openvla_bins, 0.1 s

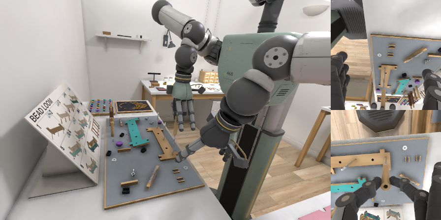R 49 31 628, -10 93 36, 32 37 -87, 11, tips 0 -16 144, 23 88 141, 0 13 146, -23 87 141. L 111 134 471, -21 69 69, -94 4 -33, 126, tips 0 76 145, 23 -74 147, 0 -74 147, -23 -74 147. Camera 456, 9 -93 -37

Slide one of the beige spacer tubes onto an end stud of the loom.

128 129 128 128 128 128 0 128 128 128 128 128 128 128 128 128 128 128 128 128 128 128 128 128 128 255 128 128 128 128 128 128 128 128 128 128 128 128
